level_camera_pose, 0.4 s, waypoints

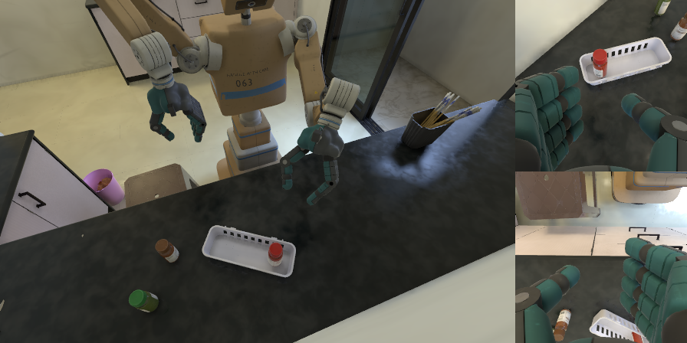R -268 542 586, 0 100 0, 94 0 33, 60, tips 0 -44 180, 43 42 183, 14 42 183, -14 42 183, -43 42 183. L 112 558 361, -36 70 -61, -86 0 50, 56, tips 0 43 180, 43 -40 183, 14 -40 183, -14 -40 183, -43 -40 183. Camera 1615, -2 80 60, 100 3 0
R433635397500600500594500533060t500500500i500500500m500500500r500500500l500500500 L528639340464570439414500550056t500500500i500500500m500500500r500500500l500500500

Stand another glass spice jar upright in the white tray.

R433635397500600500594500533070t500495501i500505500m500505500r500505500l500505500 L528639340464571439414500551057
